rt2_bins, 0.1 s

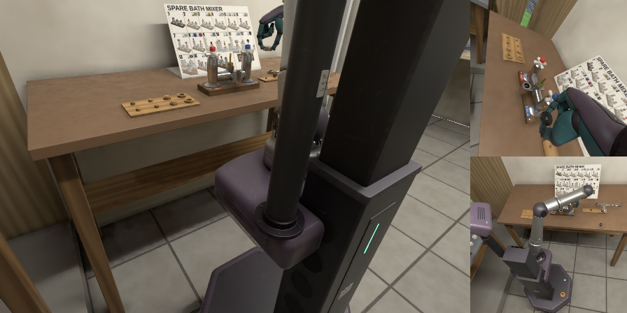R 486 -260 998, 0 -1 -100, 67 74 0, 14, tips 15 27 124, 15 68 125, 7 45 63, -10 42 56, -22 41 51. Base. Camera -275 412 1151, 68 -50 -53, -56 -83 5

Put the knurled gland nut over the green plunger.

0 135 148 130 128 128 130 254 128 128 128 128 128 128 128 128 128 128 128 128 128 128 128 128 128 128
